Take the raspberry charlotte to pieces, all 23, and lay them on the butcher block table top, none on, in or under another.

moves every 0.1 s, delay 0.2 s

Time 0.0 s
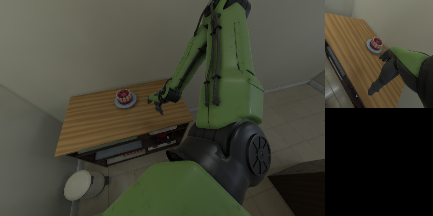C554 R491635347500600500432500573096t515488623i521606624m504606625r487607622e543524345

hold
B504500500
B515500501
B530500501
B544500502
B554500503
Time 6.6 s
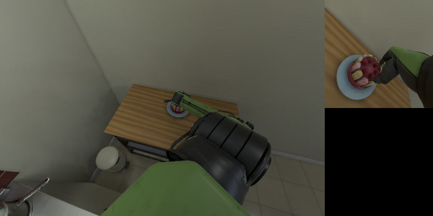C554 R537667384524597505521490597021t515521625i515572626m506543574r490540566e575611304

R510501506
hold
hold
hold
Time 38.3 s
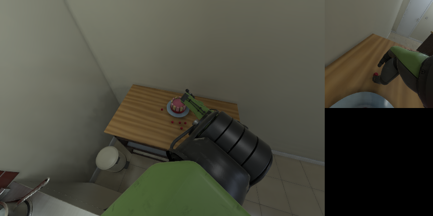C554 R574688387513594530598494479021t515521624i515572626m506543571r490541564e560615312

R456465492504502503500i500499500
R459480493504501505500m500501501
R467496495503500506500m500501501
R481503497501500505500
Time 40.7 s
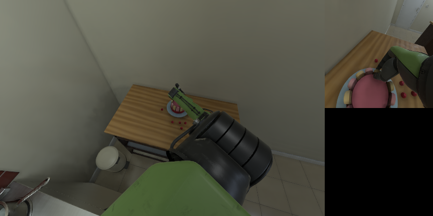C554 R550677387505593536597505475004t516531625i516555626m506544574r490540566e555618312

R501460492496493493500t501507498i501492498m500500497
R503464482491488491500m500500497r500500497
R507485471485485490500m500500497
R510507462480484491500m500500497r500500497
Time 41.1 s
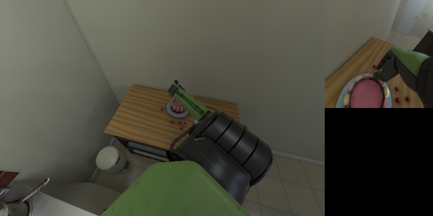C554 R550665385510594533598496481003t515531624i517554626m506544571r490540563e559616312

R511520458478484492500m500500497r500501498
R510523457479483494500
R510525457478484495500
R510526456477485496500t501506499i501494498
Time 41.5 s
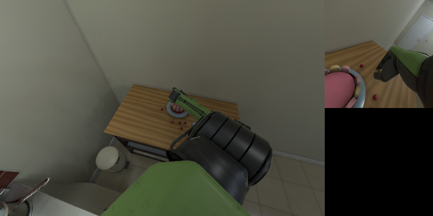C554 R555667368517598510598482508002t515531624i516553626m506544567r490541559e567616306

R509527457476487496500t501505499i501495499m500500501
R509529459476489498500r500500501
R506533472480490500500t501506498
R502537486485490504500t501506499m500500501
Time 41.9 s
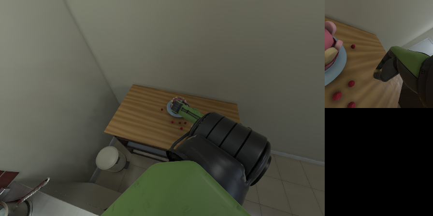C554 R559678349523595481593484534002t516531625i517553626m506544567r490541559e572618296

R499536497491493505500
R498531503495497505500
R497524505498500504500
R498518504
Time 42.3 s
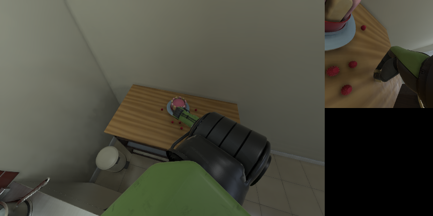C554 R561693343522591465588496547002t516530625i517552626m506544568r490541560e569622291

R499510501500500502500
R500503500
hold
hold
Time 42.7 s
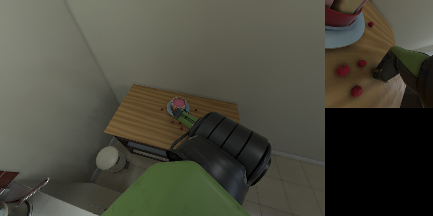C554 R560699344519591463588500547003t515530625i517552626m506544568r490541560e565624292

R500501500t501504499i500498499
Rt500501500i500501500
Rt500498500i500502500
R501498499t501497500i500503501
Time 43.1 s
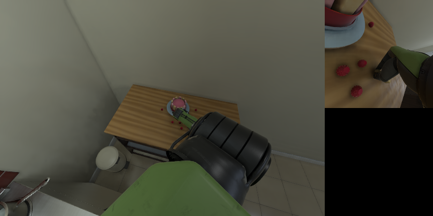C554 R560699344519591464588500547003t515530625i517552626m506544568r490541560e565624292

R501489499502500498500t501496500i500505501
R500477502504501497500t501494499i498517501m500500502r500500501
R498465511512501498500t500495499i498515499m500500504r500499503
R496459522520502501500t499499499i498510498m500500505r500499504
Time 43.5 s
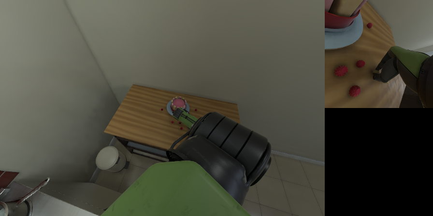C554 R560696344520592465588498547008t516526625i517554626m506544568r490541560e566623292

R494463532525501504500t499504500m500500502r500499504
R493471540526501508500m500500502
R492476545527500511500r500500502
R492479547526500513500m500500502
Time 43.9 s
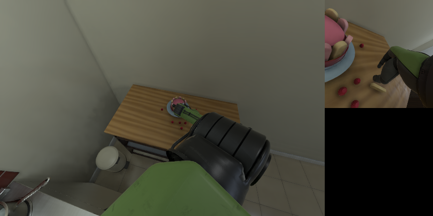C554 R558681356516598493590488543016t515525624i515567625m507544572r490540565e574618294

R493480548525501514500
R493482548523503516500
R493489545521504517500
R495497538516505516500i500499500
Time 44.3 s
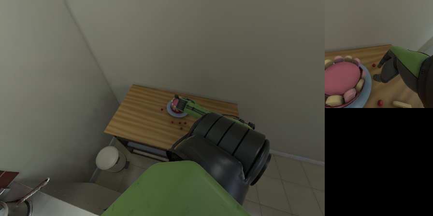C554 R554672377498596529592491537014t515527625i515567625m507543574r490540566e580611299

R498500522510504511500
R500500508
hold
hold
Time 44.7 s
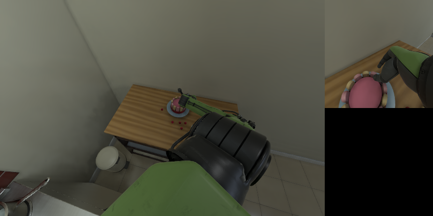C554 R551671391483586548595502531014t515527625i515567625m507543574r490540566e579609303

hold
hold
R498509507499499501500t500506500i500496500
R497516512498499502500
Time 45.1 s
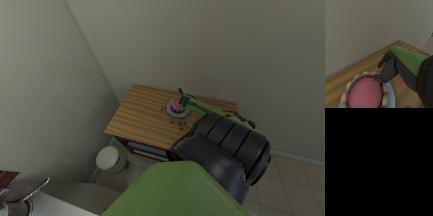C554 R552671391483586548595502531014t515527625i515567625m507543574r490540566e579609303

R497517510497500502500i500495500
R498512505t500505500i500495500
R499506501t500505500i501495500
R501502500t500505500i501495500
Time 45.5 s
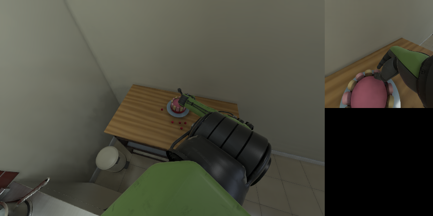C554 R551676394481587545595505532006t515532625i515562625m507544574r490540566e574612304

R502502500500500500500t499501500i500498500
Rt499504498i500495498m500500499r500500499
Rt499506498i501495498m500500497r500500497
Rt499507498i501493498
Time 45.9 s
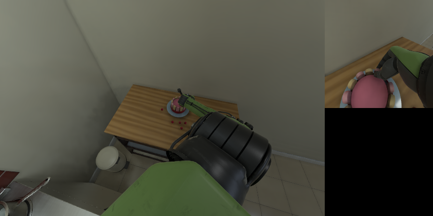C554 R550677395480587545595505532002t516535625i516559626m507544574r490540566e573613305

R501498500m500500497r500500497
R501481500502500497500m500500497r500500497
R502465498503500494500i501495499m500500497
R504469486497496488500t500505499m500500497r500501498
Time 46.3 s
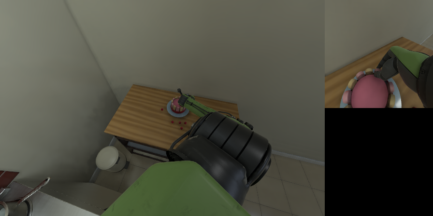C554 R550676395480587545595505532001t515536624i516559626m507544571r490540563e573613305

R508486471489491482500
R511506461482490480500t501506498i501493498
R513521457477491481500m500500499
R513529455475492483500r499500499
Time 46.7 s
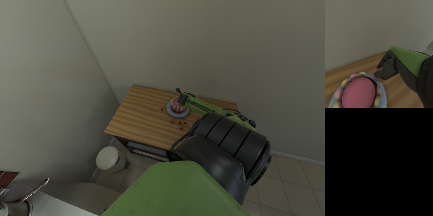C554 R553667386495593537591489540001t515536625i516559626m507544568r490541560e580607305

R513532456474492486500t501505499i501495498
R510536466476493490500
R506539478479494495500m500500501r500500501
R500539492485496499500
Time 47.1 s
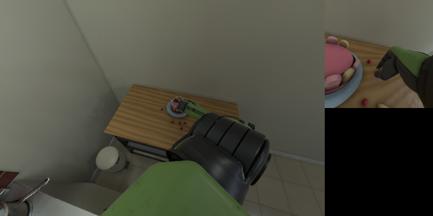C554 R560679367514599502582487555001t515535625i516558626m507544567r490541559e579611298

R497536502491498503500
R496529505496499504500
R497521504498500503500
R499510502500500502500t501506498
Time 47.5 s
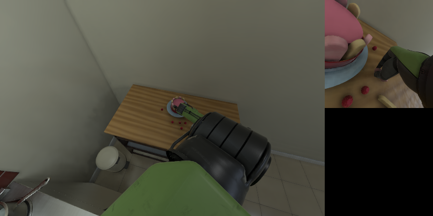C554 R560695363515598484579498561001t515535625i516559625m507544568r490541560e571619297

Ri500496499
hold
Rt501505499
R500501500t500503499i500496499
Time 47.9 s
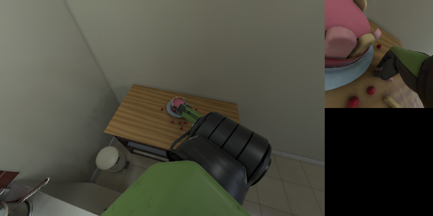C554 R560699364513598484579500561001t516536624i516559626m507544568r490541560e567620298

Rt500501500i500499500
Rt500499500i500501500
Rt500498500i500502500
R500498500t500497500i500503500
R500489500500501498500t500496500i500505500
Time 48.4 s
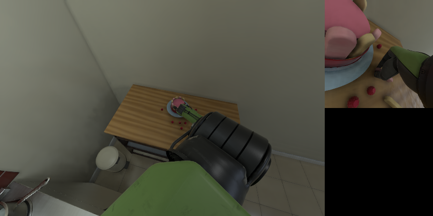C554 R560699364513598484579500561002t515535625i516560626m507544568r490541560e567620297

R500478500501504496500t500493500i499506500m500500502r500499503
R499468500502510494500m500499504r500499504
R497463502502515493500r500499504
R491461508502520494500m499499503r500500503
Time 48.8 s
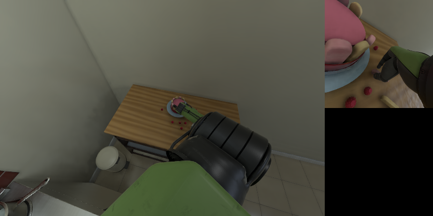C554 R560693364515597484582496558011t515529625i515565626m507544569r490541562e568619298

R484461513503524496500m499500502
R474465522505526500500
R466472528507526504500m500501501
R462481532507524507500
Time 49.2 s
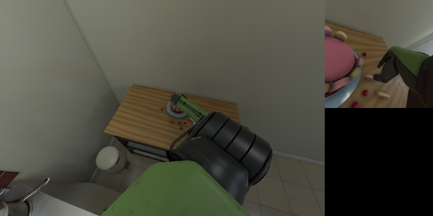C554 R555677368517597484595488530013t515527625i515567626m506543573r490540566e564618305

R461487533507523508500
R460491533507522509500m500500501
R461494532507519509500
R464500529508514509500
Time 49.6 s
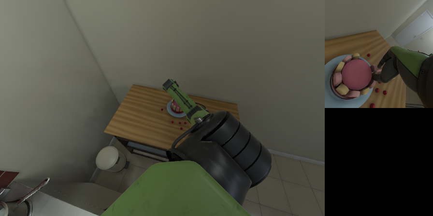C554 R538670382503599490600497494014t515527625i515567626m506544574r490541566e545616319

R469505524509510508500
R482505514507505505500
R494502505
hold
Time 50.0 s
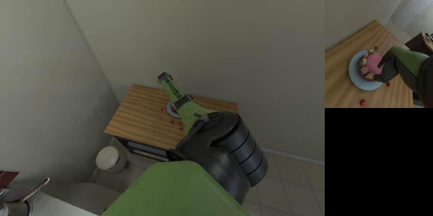C554 R524670393490599502596511476014t515527625i515567626m506543574r490541566e529608329

R500500500500500500500
hold
hold
R499509500500500501500t500505500i501494500
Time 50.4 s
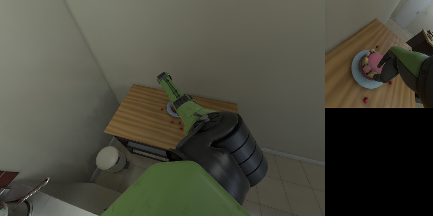C554 R523670394489599503596512475014t515527625i515567626m506543574r490541566e527608330

R499517500500500502500t500506500
R499517500i501493500
R499511501501500501500t500505500i500493500
R500506501t500505500i500494500
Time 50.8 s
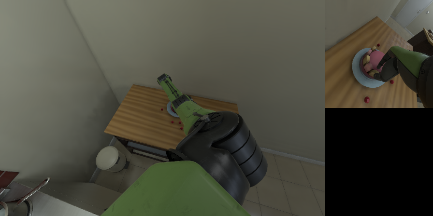C554 R523675394487599503596513475007t515531625i516562626m506543574r490541566e526607330

R500504500t500500499i501494500
Rt500504498i500496498m500500499
Rt501508498i501495498m500500497r500500498
Rt501509498i501497498r500500497
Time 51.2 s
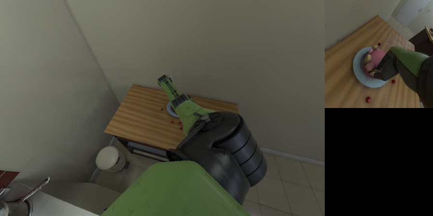C554 R523676395487599504596514475003t515531625i516556626m506543574r490541566e525607331

Ri501496499m500500497
R500501500m500500497r500500497
R500486500499500499500
R500467500499499497500m500500497r500500497
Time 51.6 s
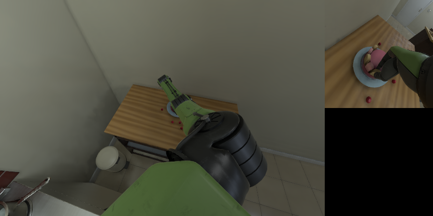C554 R523677395487599504596514475002t515533625i516556625m506544571r490541563e525607331

R499455501499494498500
R499455499498489499500
R495466496501485500500i501493498m500500498r500501499
R489480494505482501500
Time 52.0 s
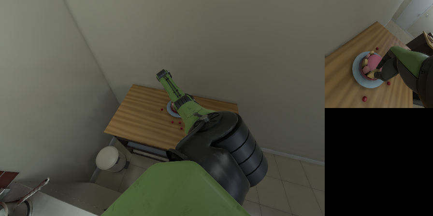C554 R523663395489599502597511481002t515534624i516557626m506544568r490541560e529608329

R473496489502480504500
R456505484497480507500
R449512481496478508500
R451515482499477509500
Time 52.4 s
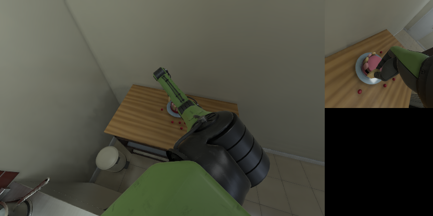C554 R514656391485599501599515507001t515534624i516557626m506544566r490541559e533612325

R458516483505475509500
R464514485510475510500
R468513486512475511500
R467513486513476511500
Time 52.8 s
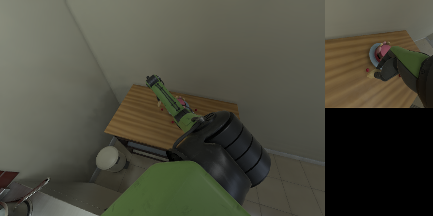C554 R496662384474596496588526540001t515534624i516557626m506544566r490542559e530619317

R467514486514477511500
R467513487514478511500
R468512486513480511500
R469512486513482511500
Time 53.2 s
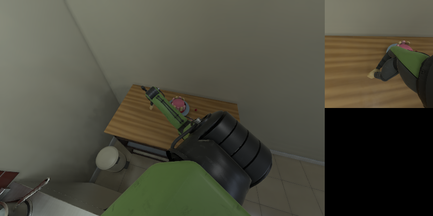C554 R482667379459591502564527572001t515534624i516557626m506544566r490542559e534627305

R469513486512483511500
R468514487511485511500
R466515486511486510500
R464516485511487510500
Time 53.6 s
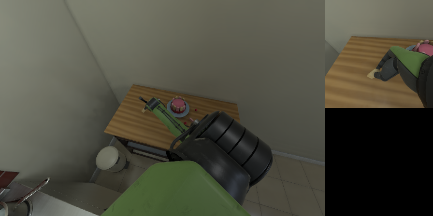C554 R468672373445583505538520590001t515534624i516557626m506544566r490542559e536631294

R461517484510487509500
R460520484510488508500
R466526487508490504500
R477533490507491500500
